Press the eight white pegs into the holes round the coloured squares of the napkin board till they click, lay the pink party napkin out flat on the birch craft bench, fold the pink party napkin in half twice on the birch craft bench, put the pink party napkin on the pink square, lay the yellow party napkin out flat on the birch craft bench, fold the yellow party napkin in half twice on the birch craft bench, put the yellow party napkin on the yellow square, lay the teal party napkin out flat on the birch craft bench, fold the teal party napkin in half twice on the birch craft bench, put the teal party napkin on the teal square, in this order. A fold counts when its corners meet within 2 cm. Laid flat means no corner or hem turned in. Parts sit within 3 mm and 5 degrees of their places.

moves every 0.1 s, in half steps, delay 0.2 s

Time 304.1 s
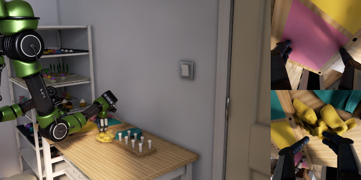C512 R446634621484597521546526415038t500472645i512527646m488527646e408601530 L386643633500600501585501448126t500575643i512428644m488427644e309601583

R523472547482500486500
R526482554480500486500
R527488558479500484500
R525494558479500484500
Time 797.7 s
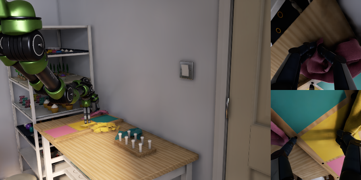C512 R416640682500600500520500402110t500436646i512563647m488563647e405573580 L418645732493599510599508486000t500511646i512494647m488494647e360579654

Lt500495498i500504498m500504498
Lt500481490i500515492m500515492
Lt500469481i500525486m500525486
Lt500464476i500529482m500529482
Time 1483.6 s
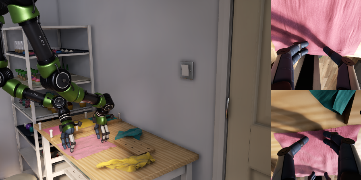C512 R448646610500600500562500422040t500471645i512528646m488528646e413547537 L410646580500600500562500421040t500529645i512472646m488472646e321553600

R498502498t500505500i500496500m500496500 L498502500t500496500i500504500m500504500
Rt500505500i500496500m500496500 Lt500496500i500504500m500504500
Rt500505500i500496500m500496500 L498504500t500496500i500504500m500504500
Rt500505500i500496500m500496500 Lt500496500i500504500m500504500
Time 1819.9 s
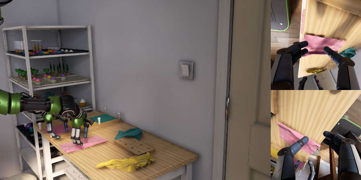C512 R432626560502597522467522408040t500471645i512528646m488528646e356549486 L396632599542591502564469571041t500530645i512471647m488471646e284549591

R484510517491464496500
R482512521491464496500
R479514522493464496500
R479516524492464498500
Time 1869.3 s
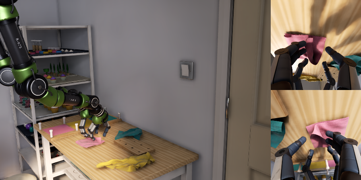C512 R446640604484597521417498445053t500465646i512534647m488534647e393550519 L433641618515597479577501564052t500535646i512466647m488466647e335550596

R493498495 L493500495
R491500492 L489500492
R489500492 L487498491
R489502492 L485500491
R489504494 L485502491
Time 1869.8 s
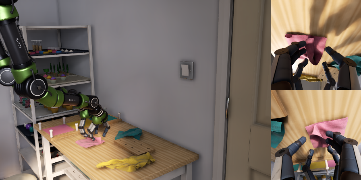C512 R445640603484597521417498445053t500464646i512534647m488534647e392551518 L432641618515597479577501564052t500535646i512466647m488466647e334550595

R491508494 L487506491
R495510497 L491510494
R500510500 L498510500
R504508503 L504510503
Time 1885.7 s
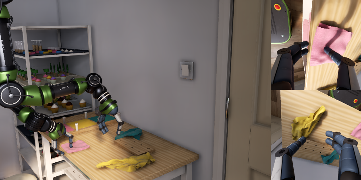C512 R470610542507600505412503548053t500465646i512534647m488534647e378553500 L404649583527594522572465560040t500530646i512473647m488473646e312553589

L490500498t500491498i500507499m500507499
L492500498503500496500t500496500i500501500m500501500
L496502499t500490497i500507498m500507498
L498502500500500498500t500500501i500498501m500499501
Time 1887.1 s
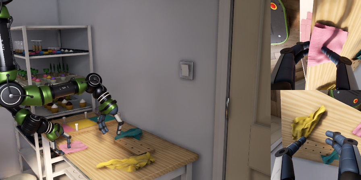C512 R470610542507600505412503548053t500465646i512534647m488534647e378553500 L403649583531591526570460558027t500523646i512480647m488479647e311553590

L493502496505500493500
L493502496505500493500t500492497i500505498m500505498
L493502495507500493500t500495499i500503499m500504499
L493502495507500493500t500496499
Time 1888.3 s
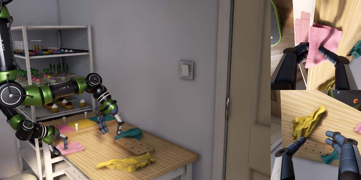C512 R470610542507600505412503548053t500465646i512534647m488534647e378553500 L401649582540585534566447554010t500515643i512488645m488487645e313553589

Lt500493498
Lt500498500i500500501m500500501
Lt500500501i500498501m500498501
Lm500499501
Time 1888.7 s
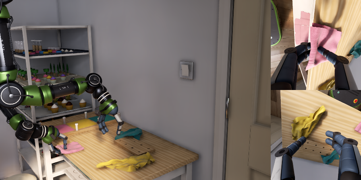C512 R470610542507600505412503548053t500465646i512534647m488534647e378553500 L401649581541585534565447554006t500513643i512490644m488489644e313553589

Lt500499500
Lt500500501m500499501
Lt500501501i500499501
L498500500500500500500m500499500
Lt500502501i500498501m500498500
L500498500500500502500t500504501i500496500m500496500
L500496500497500504500t500506501i500494500m500495500
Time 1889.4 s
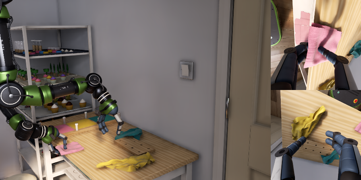C512 R470610542507600505412503548053t500465646i512534647m488534647e378553500 L401648581541585534565447554010t500514644i512487646m488487646e313553589

L500492500497500505500
L500488500t500504501m500497501
L498484498497500504500
L496486497t500501500
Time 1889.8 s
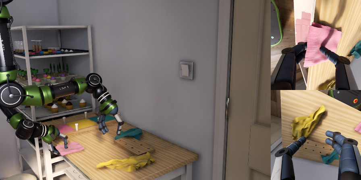C512 R470610542507600505412503548053t500465646i512534647m488534647e378553500 L401648581539586533566449555020t500519645i512482646m488482646e312553589

L496486497
L496488497t500499500
L498486498
hold
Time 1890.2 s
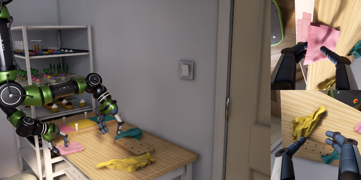C512 R470610542507600505412503548053t500465646i512534647m488534647e378553500 L401646581538587532567450555023t500521645i512481646m488481647e310553591

L498492500
L496496499
hold
hold
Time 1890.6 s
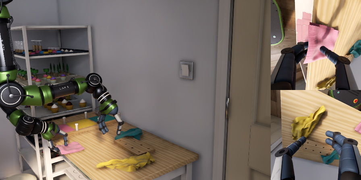C512 R470610542507600505412503548053t500465646i512534647m488534647e378553500 L400644581538587532567450555022t500520645i512481646m488481647e309553591

L498498500
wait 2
Lt500495500i500504501m500506500
hold
Lt500495500i500504500m500506500
Lt500495500i500506500m500506500
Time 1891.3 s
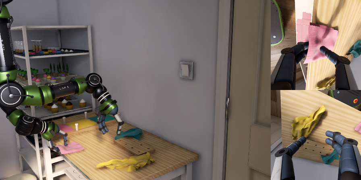C512 R470610542507600505412503548053t500465646i512534647m488534647e378553500 L400644581538587532567450555020t500519646i512481646m488482647e309553591

Lt500495500i500506500m500506500
Lt500495500m500506500
Lt500495500i500506500m500506500
Lt500495500i500506500m500506500
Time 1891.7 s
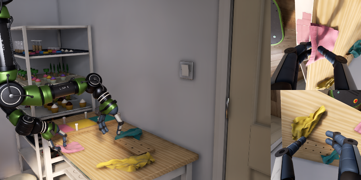C512 R470610542507600505412503548053t500465646i512534647m488534647e378553500 L400644581538587532567450555007t500512646i512487647m488489647e309553591

Lt500495500i500506500m500507500
Lt500493499i500507499m500507499
Lt500498499i500508499m500507498
Lt500493497i500506497
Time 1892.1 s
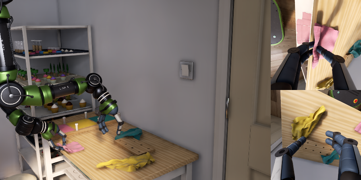C512 R470610542507600505412503548053t500465646i512534647m488534647e378553500 L400644581538587532567450555000t500510647i512492648m488493648e309553591

Lt500489495i500508496m500510495
Lt500485494i500510495m500512494
hold
hold
hold
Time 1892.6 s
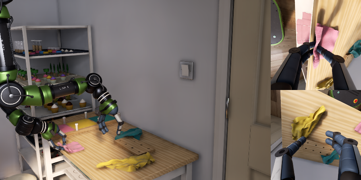C512 R470610542507600505412503548053t500465646i512534647m488534647e378553500 L400644581538587532567450555000t500509647i512493648m488493649e309553591

L500492500t500484492i500513494m500515493
L502482502500500498500t500483492m500516493
L504472503i500514494
L503466505
L505462505
L505460507
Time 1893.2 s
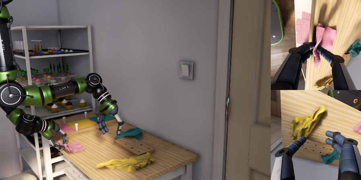C512 R470610542507600505412503548053t500465646i512534647m488534647e378553500 L401642581538587532567450555000t500509647i512493648m488494649e308553592

L507460507
L509462508498500500500
L511462508
L512462511498500502500
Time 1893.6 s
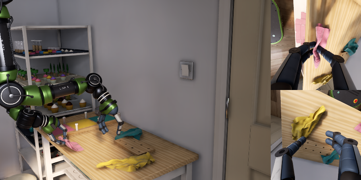C512 R470610542507600505412503548053t500465646i512534647m488534647e378553500 L402635582538587532567450555000t500509647i512493648m488494649e305553594

L512462513
L510464512500500502500
L508468510500500502500
L509474508
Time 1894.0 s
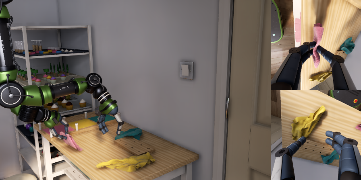C512 R470610542507600505412503548053t500465646i512534647m488534647e378553500 L404629584538587531567451556000t500509647i512493648m488494649e303552595

hold
hold
hold
L500498500498500500500
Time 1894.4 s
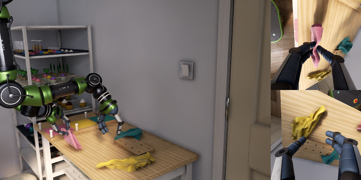C512 R470610542507600505412503548053t500465646i512534647m488534647e378553500 L406625586537588530568452556000t500509647i512493648m488494649e301552595

hold
hold
hold
hold
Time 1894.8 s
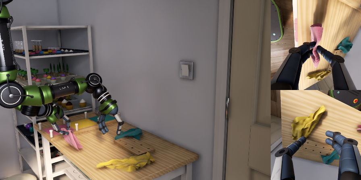C512 R470610542507600505412503548053t500465646i512534647m488534647e378553500 L406625586537588530568453556000t500509647i512493648m488494649e301552595

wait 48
L497482504
L498464510498498502500
L501444516
L502430523496496501500
L502424533494496501500
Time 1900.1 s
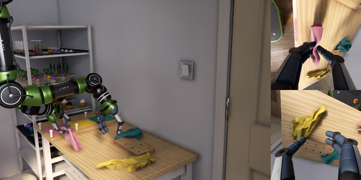C512 R470610542507600505412503548053t500465646i512534647m488534647e378553500 L406622586537588529568453557000t500509647i512493648m488494649e300552595

L502426541494496501500
L497436555498496502500
L495446566500496502500
L492462574502494502500
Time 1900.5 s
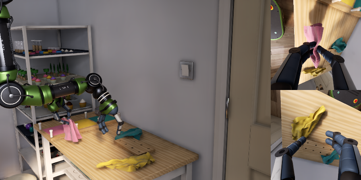C512 R470610542507600505412503548053t500465646i512534647m488534647e378553500 L407611591535590527567456560000t500509647i512493648m488494649e296551595

L488474579503494505500
L488482581503494505500
L487484585505494503500
L487486585504494503500
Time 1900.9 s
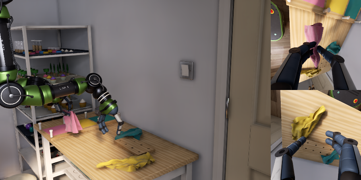C512 R470610542507600505412503548053t500465646i512534647m488534647e378553500 L406604603533590528566457562000t500509647i512493648m488494649e292551593

L485486587504494503500
L485490585504494503500
L483492584505494503500
L483496584505494503500
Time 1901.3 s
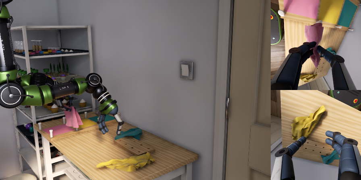C512 R470610542507600505412503548053t500465646i512534647m488534647e378553500 L404601618529591530565458563000t500509647i512493648m488494649e290550589

L481500584504494503500
L479506584
L477512583
L476516581
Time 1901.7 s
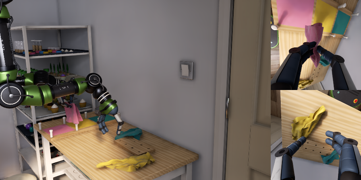C512 R470610542507600505412503548053t500465646i512534647m488534647e378553500 L401601632527591533564458565000t500509647i512493648m488494649e291550584

L476518581
L476520581
L476518581
L480516571
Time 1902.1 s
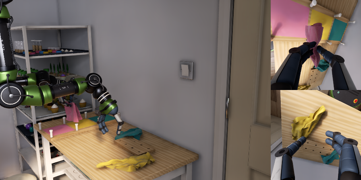C512 R470610542507600505412503548053t500465646i512534647m488534647e378553500 L397603646526591533564458565000t500509647i512493648m488494649e294551580

L483512556502500500500
L487506534
hold
hold
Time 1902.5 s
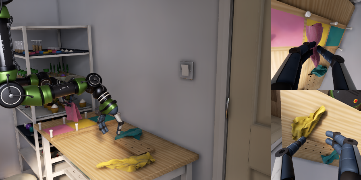C512 R470610542507600505412503548053t500465646i512534647m488534647e378553500 L394607658526591533563458565000t500509647i512493648m488494649e298552579

hold
hold
hold
hold
hold
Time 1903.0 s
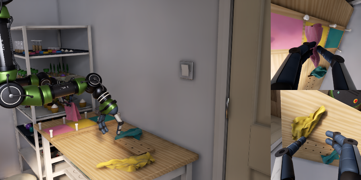C512 R470610542507600505412503548053t500465646i512534647m488534647e378553500 L393607660526591534564458565000t500509647i512493648m488494649e299552579

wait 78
L500506500
L502514500
L502522500
L502530500
L502534498
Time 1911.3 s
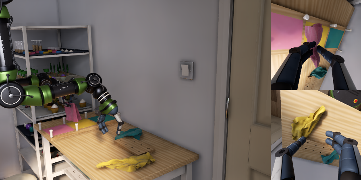C512 R470610542507600505412503548053t500465646i512534647m488534647e378553500 L393608661526591534564458565000t500509647i512493648m488494649e299552579

L500534498
L495532495
L487530491
L480526488
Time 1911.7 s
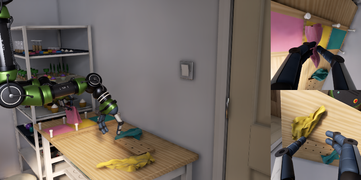C512 R470610542507600505412503548053t500465646i512534647m488534647e378553500 L394614661526591534564458565000t500509647i512493648m488494649e301552580

L476522485498500500500
L475520483
L475520481
L476520479
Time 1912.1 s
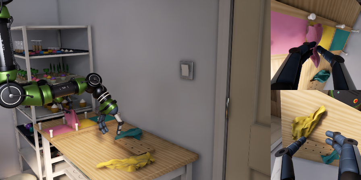C512 R470610542507600505412503548053t500465646i512534647m488534647e378553500 L391618659526591533564458565000t500509647i512493648m488494649e299552579

L476520479
L474522478
L473522480
L475520483
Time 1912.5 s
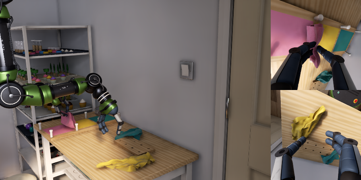C512 R470610542507600505412503548053t500465646i512534647m488534647e378553500 L387622655526591533564458565000t500509647i512493648m488494649e296551577

L475520483
L475522483
L475520481
L475520481
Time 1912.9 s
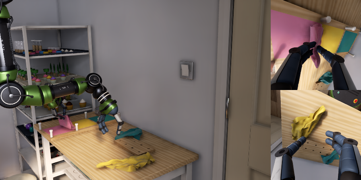C512 R470610542507600505412503548053t500465646i512534647m488534647e378553500 L383626653526591533564458565000t500509647i512493648m488494649e294550575

L475520481
L475520481
L475518483
L476516485
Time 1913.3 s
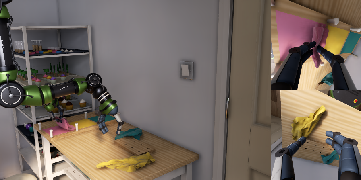C512 R470610542507600505412503548053t500465646i512534647m488534647e378553500 L379629650526591533564458565000t500509647i512493648m488494649e291549573

L480514488
hold
hold
hold
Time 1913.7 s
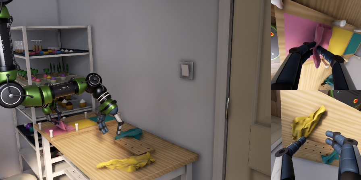C512 R470610542507600505412503548053t500465646i512534647m488534647e378553500 L376632647526591533564458565000t500509647i512493648m488494649e289549571

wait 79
L496500497
L495504495
L491508492
L491508492
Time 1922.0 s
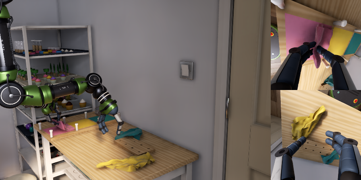C512 R470610542507600505412503548053t500465646i512534647m488534647e378553500 L376632647526591533564458565000t500509647i512493648m488494649e289548571

L489508492
L489508492
L490508490
L490508490
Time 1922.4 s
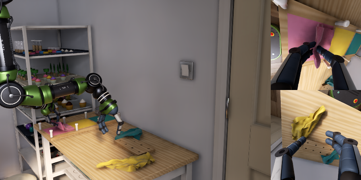C512 R470610542507600505412503548053t500465646i512534647m488534647e378553500 L374634646526591533564458565000t500509647i512493648m488494649e289548571

L490508490502502498500
L489508492
L489508492
L489508492500500500500
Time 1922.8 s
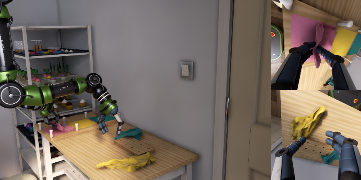C512 R470610542507600505412503548053t500465646i512534647m488534647e378553500 L373635645526591533564458565000t500509647i512493648m488494649e288548570

L490508490
L490508490
L489508492
L489508492
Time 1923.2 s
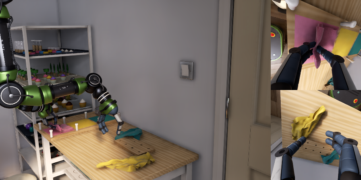C512 R470610542507600505412503548053t500465646i512534647m488534647e378553500 L371637643526590533564458564000t500509647i512493648m488494649e287548570

L487508491
L489508492
L491506492
L493504495
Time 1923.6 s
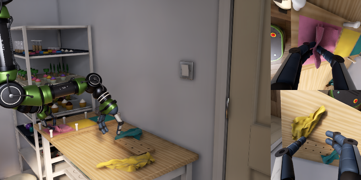C512 R470610542507600505412503548053t500465646i512534647m488534647e378553500 L370638642526591533564458564000t500509647i512493648m488494649e286547569

hold
hold
hold
L498496502
